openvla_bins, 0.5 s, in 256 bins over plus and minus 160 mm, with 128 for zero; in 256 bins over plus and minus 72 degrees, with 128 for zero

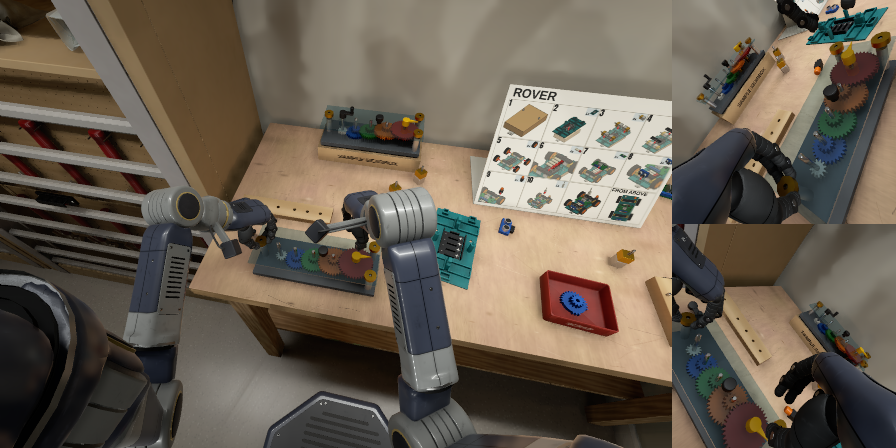R 39 22 620, 0 57 82, -22 -80 56, 29, tips 15 25 124, 24 69 125, 6 69 125, -10 40 66, -22 39 60. L -167 36 710, -1 57 82, -71 58 -41, 12, tips 17 -32 124, 24 -59 125, 7 -61 124, -10 -43 56, -21 -42 51. Base. Head 12 55. Camera 685, 0 -57 -82

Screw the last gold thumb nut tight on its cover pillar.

128 128 128 128 128 128 78 128 128 128 128 128 128 128 128 128 128 128 128 128 128 128 128 128 128 128 173 193 31 128 130 128 128 128 128 128 128 128 128 129 132 128 129 132 128 128 128 128 128
